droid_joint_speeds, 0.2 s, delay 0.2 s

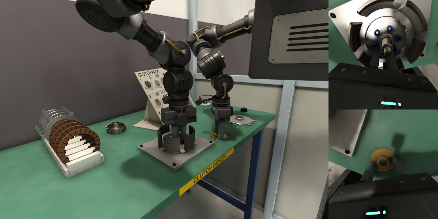R joints 80 10 -126 133 -68 -33 -3, 277 -145 15, 0 0 -100, 54 -84 0, 48. L joints 91 -2 -125 115 -57 -13 -19, 357 45 42, 0 0 -100, -67 -75 0, 19. Torso joints 830. Base. Camera 71 524 328, 56 -78 -29, -82 -57 -4

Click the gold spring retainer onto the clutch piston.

[0.00, 0.00, 0.00, 0.00, 0.00, 0.00, 0.00, 0.91, 0.00, 0.00, 0.00, 0.00, 0.00, 0.00, 0.00, 0.83, 0.000, 0.000, 0.000, 0.00]
